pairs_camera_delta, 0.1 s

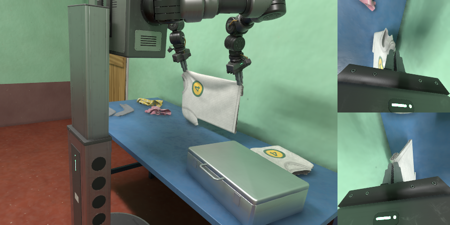R 362 -153 1300, 26 82 51, -77 49 -40, 4. L 105 -275 1636, 26 82 50, 77 -49 41, 4. Base. Camera 541, 8 -95 -29

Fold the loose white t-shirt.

R: position x=-18 y=+14 z=-9 rotation rx=-0.1 ry=+0.0 rz=+0.1 grip=+1 | L: position x=-18 y=+13 z=-8 rotation rx=-0.1 ry=+0.0 rz=+0.2 grip=+1 | base forward=+0 left=+0 turn_left=+0.0
